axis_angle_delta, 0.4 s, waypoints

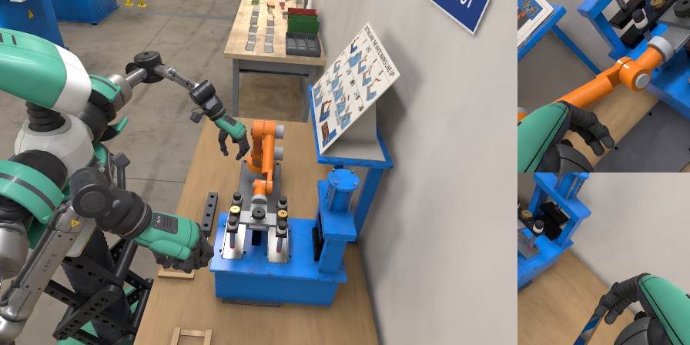R 399 -304 474, 1 0 -100, 98 20 1, 37, tips 15 21 124, 24 73 125, 7 73 126, -10 40 66, -21 39 60. L 429 241 309, -1 0 -100, -98 20 1, 27, tips 15 -25 124, 24 -68 125, 7 -68 125, -10 -40 66, -22 -39 59. Base. Camera 528 -671 1005, -1 77 -64, 100 6 6

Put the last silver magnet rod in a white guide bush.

done
